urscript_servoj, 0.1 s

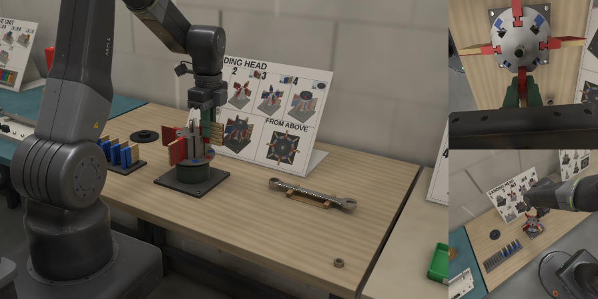R joints -5 31 95 0 54 98, 507 -29 155, 0 0 -100, 100 -5 0, 11. Torso joints 477. Base. Camera -416 -582 603, 79 44 -42, 49 -87 1
servoj([-0.0838, 0.5441, 1.6556, -0.0046, 0.9425, 1.7034])
rq_move(230)
set_torso([0.477])
set_base([0.000, 0.000, 0.0000])

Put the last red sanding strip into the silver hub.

servoj([-0.0839, 0.5523, 1.6611, -0.0050, 0.9285, 1.7035])
rq_move(255)
